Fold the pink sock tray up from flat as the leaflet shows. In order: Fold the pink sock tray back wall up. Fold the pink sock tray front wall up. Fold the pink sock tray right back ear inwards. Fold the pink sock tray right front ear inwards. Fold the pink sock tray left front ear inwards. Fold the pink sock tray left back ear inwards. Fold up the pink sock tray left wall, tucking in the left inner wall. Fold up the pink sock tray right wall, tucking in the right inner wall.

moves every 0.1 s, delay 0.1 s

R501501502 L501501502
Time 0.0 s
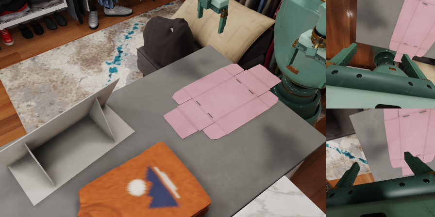C551 R544668489501600499558499419110e544626567 L608659413500600500442500581110e667612377

R499501501
R497499498498503499500
R493497492496508499500
R488495485494513498500
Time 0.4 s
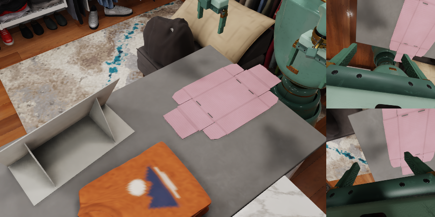C551 R543668489501600498557498418110e544626567 L608660413500600500442500581110e667612377

R483493478491518496500e494495472
R477490472488523494500
R472487467486529493500
R467485463485533490500e493499465
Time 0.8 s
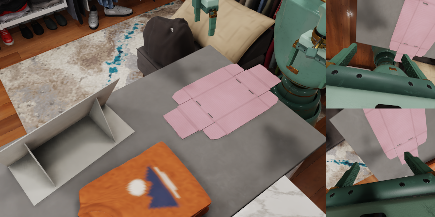C551 R536664479505599486534485407110e542626563 L608660413500600500442500581110e667612377

R461483460483537487500
R455480459481541485500e494501462
R450481461480544482500
R445480464479546478500e495505461
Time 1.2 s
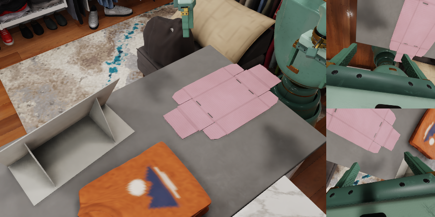C551 R517655461508590457472461412110e540628555 L608660413500600500442500581110e667612377

R441482469478547475500
R437483475478547473500
R435487483477547471500e499508462
R435494492477546470500
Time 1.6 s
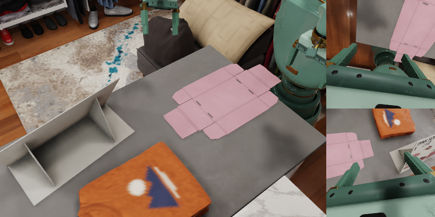C551 R495649450502574433419461456110e538632545 L607660413500600500442500581110e667612377

R436500500477544469500
R437507507478542469500
R442512512479539471500
R450515518481535473500
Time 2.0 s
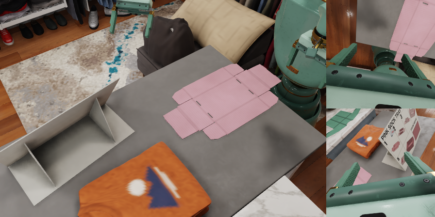C551 R466649449479552417404506528110e538637536 L607660413500600500442500581110e667612377

R458518521482531476500
R464519522484527479500
R472519520487523483500
R480517518490518487500
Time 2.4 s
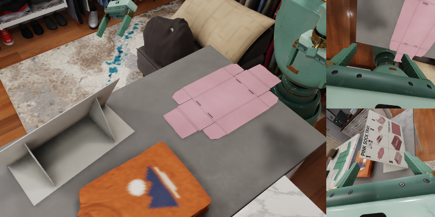C551 R449656457461542418431546557110e538642530 L608660413500600500442500581110e667612377

R487512514493512491500
R494507509496506495500
R500502503e503496484
R502502503500501500500
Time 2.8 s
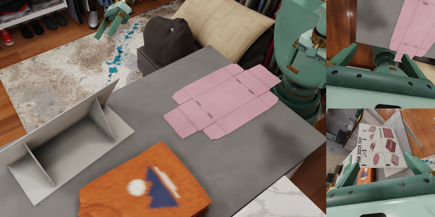C551 R444660461454540421446558561110e539643528 L608660413500600500442500581110e667612377

Re502498489
hold
R505501501e502499493
R509503501502501500500 L498503503
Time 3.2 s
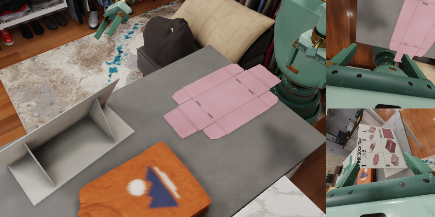C551 R444660461453540421446558561110e539643528 L607659413500600500442500581110e667612377

R514504502503500499500 L496505506
R521506503503499498500 L495506508
R527507502504499498500 L494509508
R532509500506499497500 L492512508
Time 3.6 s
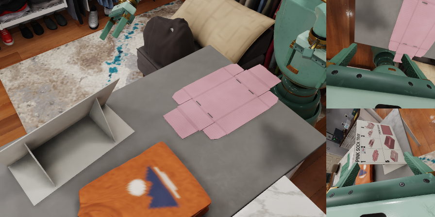C551 R450662461453544423447556564110e537646542 L606662415500600500442500581110e665612377

R536509500507498497500 L491513510
R539511500508498496500 L489515511
R541513501508498496500e501491506 L488516512
R542514500509497495500 L488518513
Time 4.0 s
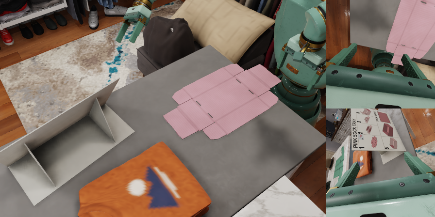C551 R465666460457554428449551569110e538643555 L602667418500600500442500581110e660614377

R542516500510497495500 L489518513
R543519500511497495500 L490520513500501500500
R545521500512498495500 L490521513
R546523500512498494500 L490522513
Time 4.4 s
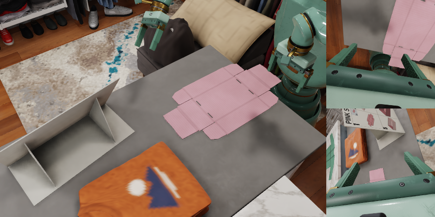C551 R483672460463566435449544574110e540641562 L598675423501600500442501582110e653618379

R545523500512497494500 L490523513
R544524500512497495500 L489524512e495525494
R542525500513497495500e495489474 L489523512500501501500
R540526501513497494500 L490524511
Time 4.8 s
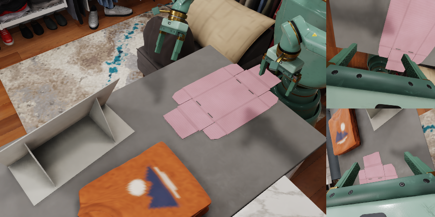C551 R499680459469577444450537578110e540639562 L594684427501600500442500582110e646624381

R539524502513498494500 L491525511
R538525502513498494500 L493527511
R536526500512497494500 L493527510
R533527499512497495500 L493527509
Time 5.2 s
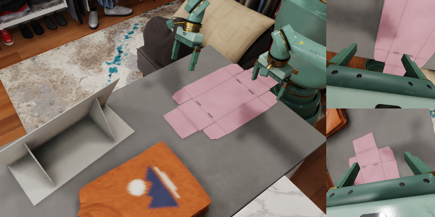C551 R518692459478589460450525583110e539636557 L590696431500600500443500582110e640631382

R530527500512498495500 L494525508
R527527501512498495500 L495523508
R523527501511498495500 L495522507
R520528500510498495500 L495523507
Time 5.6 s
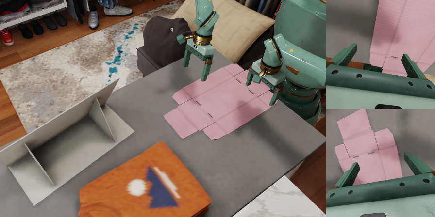C551 R530703458486596476448514585110e538636548 L588706434500600500443500582110e636638384

R517528500509498495500 L496522507500501500500
R516526501509498496500 L496520506
R515523501509498496500 L497519506
R514521501508498497500 L498519505
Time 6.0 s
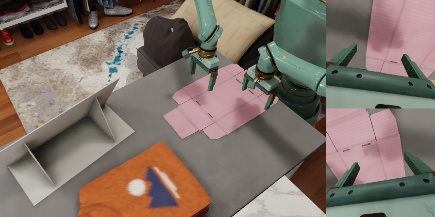C551 R537713457493599489447506584110e537639538 L586715436500600500444500583110e633644386

R511520501507498497500 L498517503e510519493
R509518501506499497500 L498514503
R507515500505499498500 L498511503
R505512501503499499500 L499508503
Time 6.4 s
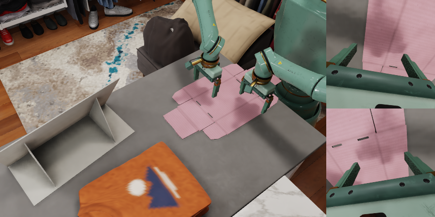C551 R541720457497600498445500584110e538642530 L585720436500600500444500583110e632650387

L499504502
R501502502
hold
hold
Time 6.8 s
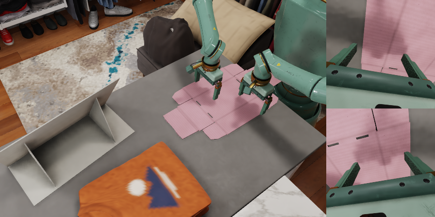C551 R542723456498600501444499583110e539643528 L585722437500600500444500583110e632651387

hold
L500501502
R500501504 L500501503
hold
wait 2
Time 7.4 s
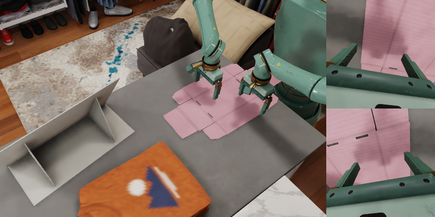C551 R542723457498600501444499583110e538643528 L585723437500600500444500583110e632651388

R500503503 L500502502
R500505503 L500504502
R500506503 L500506502500501501500
R501507502 L500507502
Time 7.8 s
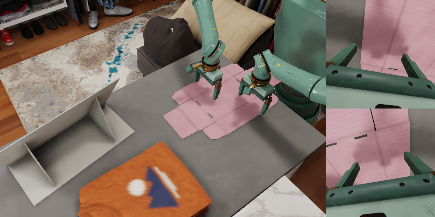C551 R542724457498600501444499583110e538644528 L585723437500600500444500583110e632652388

R501508502500500499500 L501508503501500501500
R501509502 L501509503
R500509502 L500508502
R500508502 L500507502
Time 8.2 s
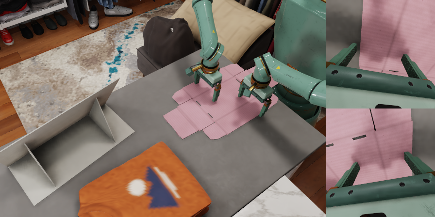C551 R542727457499600501444499583110e539646528 L585727437499600501444499583110e632654387

R500506503 L500506502
R500505503 L501505502501500501500
hold
L500501502500500500500
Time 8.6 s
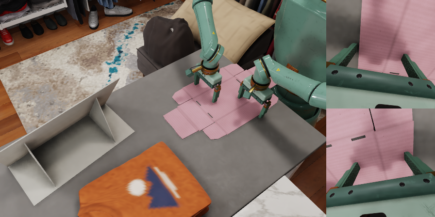C551 R542728457499600501444499583110e539647528 L585729438498600502444497583110e633656387

hold
hold
L499499502
L498497502501500500500
L497498503
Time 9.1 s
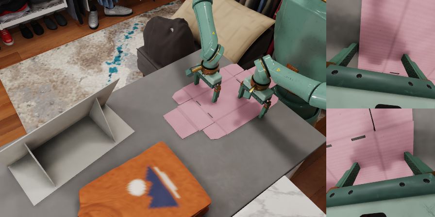C551 R542728457499600501444499583110e539647528 L585729438498600502444498583110e633656387

L497501504
L498502505
L499501504
hold
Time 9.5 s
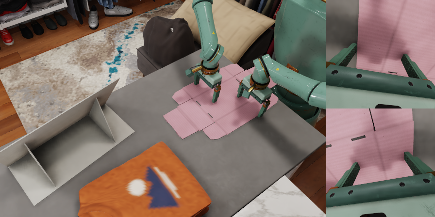C551 R542728457499600501444499583110e539647528 L584728438498600502444497583110e632656388

hold
L499499503
L500497503
L500496503
L499496503
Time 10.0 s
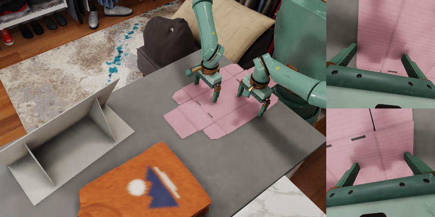C551 R542728457499600501444499583110e539647528 L585727439498600502444497583110e632656388

L499495503
L499493503
L499491504
L499491505
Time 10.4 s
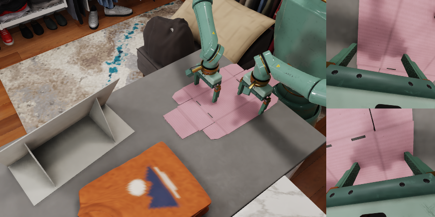C551 R542728457499600501444499583110e539647528 L584725439498600502444497583110e632654388

L498491505
L497491505
L496490505
L496490506
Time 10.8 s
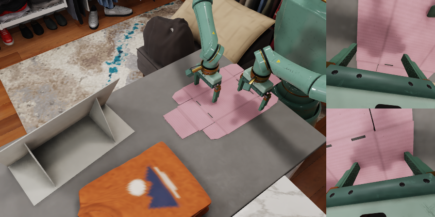C551 R542728457499600501444499583110e539647528 L584720441498600502444497583110e631651389

L496491507
L495492508
L495492508
L496493508
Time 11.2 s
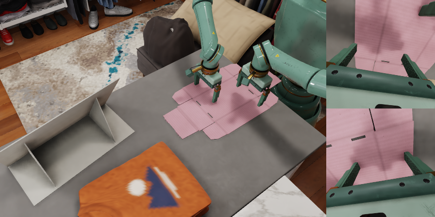C551 R542728457499600501444499583110e539647528 L582716443498600502444497583110e629648390

L497496506
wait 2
L500501501
hold
L502505497
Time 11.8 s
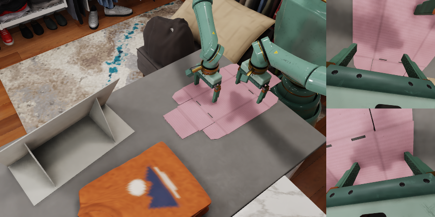C551 R542728457499600501444499583110e539647528 L581715445498600502444497583110e627646392

L505509493
L507514490
L508517490
L507519492
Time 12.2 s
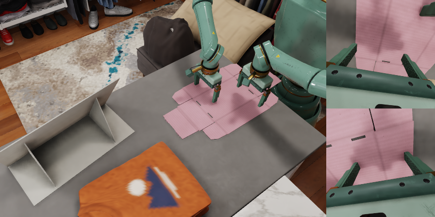C551 R542728457499600501444499583110e539647528 L583718442498600503444497583110e630648389

L506518494
L503516497
L501513499
L499511501e512515492
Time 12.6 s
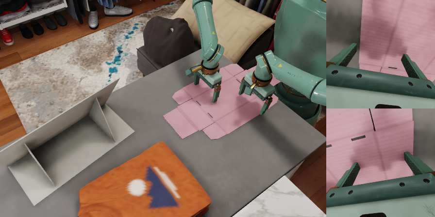C551 R542728457499600501444499583110e539647528 L585724439498600503444497583110e633653387

L498510502
hold
hold
L499501502
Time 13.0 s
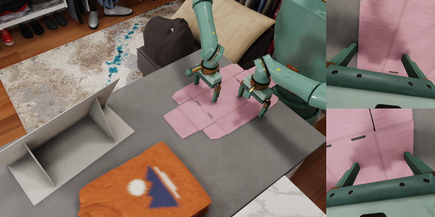C551 R542728457499600501444499583110e539647528 L585728438498600502444497583110e633657387

L498501503
L498501503
L498500503
L498500503
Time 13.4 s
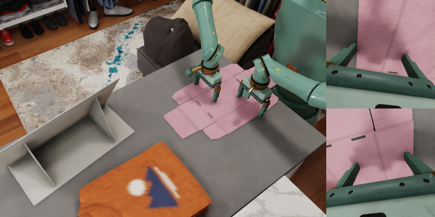C551 R542728457499600501444499583110e539647528 L585729439498600502444497583110e633657388

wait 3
L498500504
hold
L498500504
R501505502
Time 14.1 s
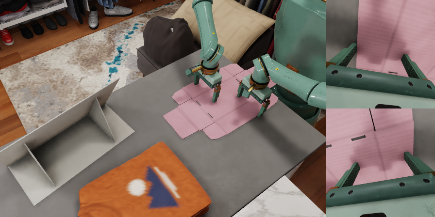C551 R542728457499600501444499583110e539647528 L585728439498600502444497583110e632657388

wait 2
L498499504
hold
L498498504
L498497503
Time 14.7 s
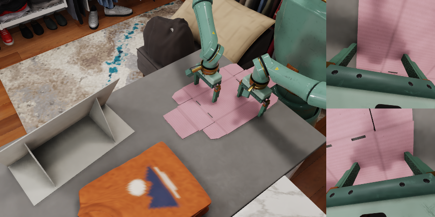C551 R542728457499600501444499583110e539647528 L585728439499600502444498583110e632657388

L498496503
L498496503
L498496504
L498496504
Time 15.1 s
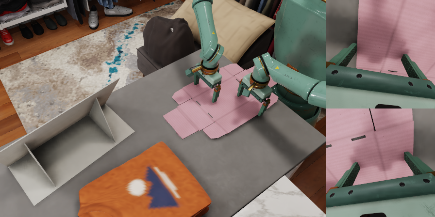C551 R542728457499600501444499583110e539647528 L584727439498600502444497583110e632656388

hold
hold
hold
L501495499
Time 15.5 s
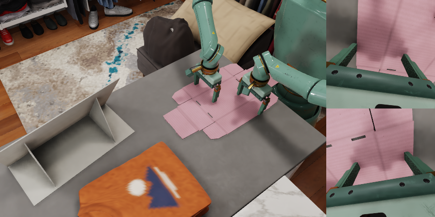C551 R542728457499600501444499583110e539647528 L584726440498600502444497583110e632655388

R501504502 L503490497
L504488497
L503490497
L502494499
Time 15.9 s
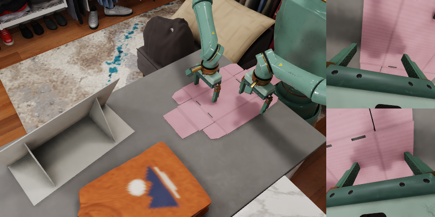C551 R542728457499600501444499583110e539647528 L585722438498600503444497583110e633653387

hold
hold
hold
B495500500
B483500500
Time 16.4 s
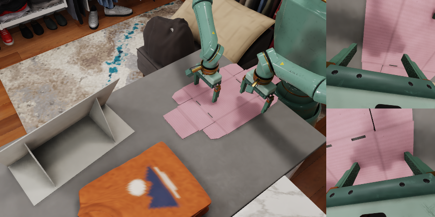C551 R542728457499600501444499583110e539647528 L586721438498600503444497583110e633651386

B469500500
B460500499
B461500499
B474500500
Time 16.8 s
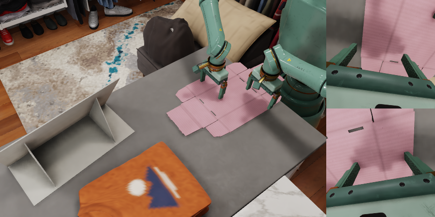C551 R551728463499600501444499583110e548647534 L595721444498600503444497583110e642651393

L498502500500500500500
R498504500501500499500
hold
hold
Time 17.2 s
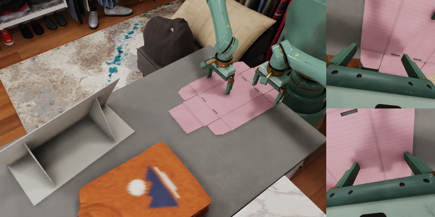C551 R556728467499600501444499583110e553647538 L600721448498600502444497583110e648651396

hold
hold
R501502501500500500500 L502499500501500501500
R501503501 L505497500503500502500
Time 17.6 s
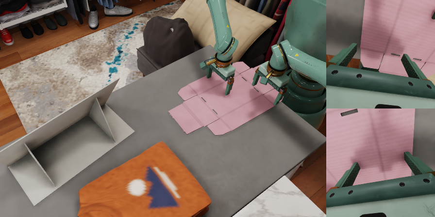C551 R556728467499600501444499583110e553647538 L600721448498600502444497583110e648651396

R503504503 L508495500505500504500
R504504505 L509494499506500504500
R507504507500499500500 L510493500507499505500
R509504508 L511493501508499505500
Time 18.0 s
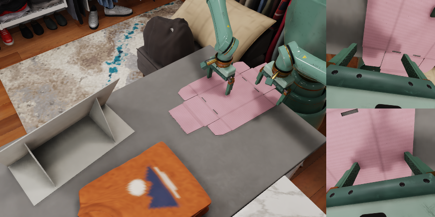C551 R557728467499600501444499583110e553647538 L602719447494600507445490583110e653652392

R510503509 L512493502509500506500
R510502510500499499500 L513492502509500506500
R510502510 L513493503509500506500
R510502509500499500500 L513494505509499506500
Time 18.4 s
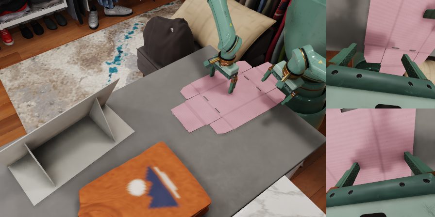C551 R560728469499600501443499582110e552646540 L607715447485597519446476580110e664655385

R510502509500499500500 L513496506510499506500
R509502509500499499500 L513498506510500506500
R509503509500499499500 L513498507509500506500
R509503509500499500500 L512498508508500505500
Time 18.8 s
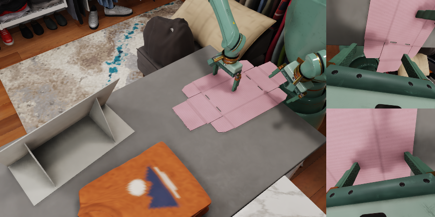C551 R564728473499600501442499581110e552646542 L613712448476591534448458575110e677659381

R508503508500499500500 L511498509507500505500
R508504507 L510498509507500504500
R507504507500499499500 L508498508506500504500
R506504507 L505499507504499503500
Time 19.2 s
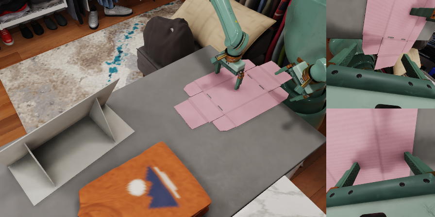C551 R567728475499600501441499580110e552646543 L618711450470585542452448570110e687662379

L503500505
L501501504
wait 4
L500502504
hold
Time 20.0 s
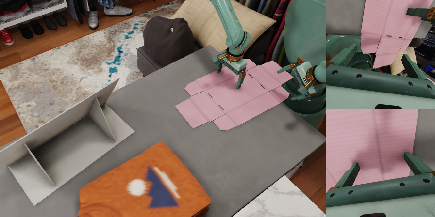C551 R569728476499600501440499580110e552646544 L620710451466582546453443567110e690663379

hold
R500504503500500500500
hold
R501504503
R502504504500499499500
R505504506500498499500
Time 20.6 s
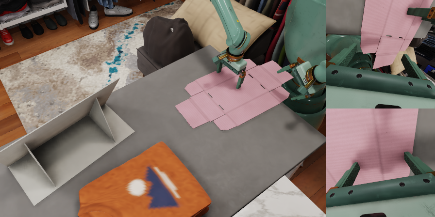C551 R569728476499600501440499580110e552646544 L620711451466582546453443567110e690664379

R507504507500497500500
R509504508500497500500
R511504509500496499500
R511503510500495499500
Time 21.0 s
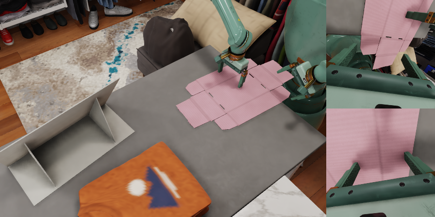C551 R571728477498600501437499578110e552645545 L620711451466582546453443567110e690664379

R512504511500495500500
R512504510500495500500
R512503510500495499500
R511503510500495499500
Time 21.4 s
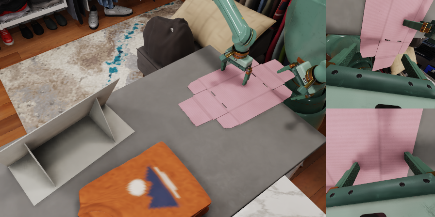C551 R576728480498600501432499573110e552645546 L620711451466582546453443567110e690664379

R510503510500496500500
R510503509500496500500
R508502507500497500500
R506501505500497499500
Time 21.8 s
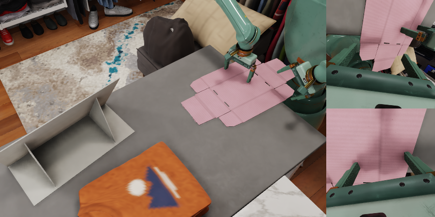C551 R580728483499600501428499569110e552645547 L620711451466582546453443567110e690664379

R503498504
R499495501500500500500
R489494494500505500500
R480496487500509500500
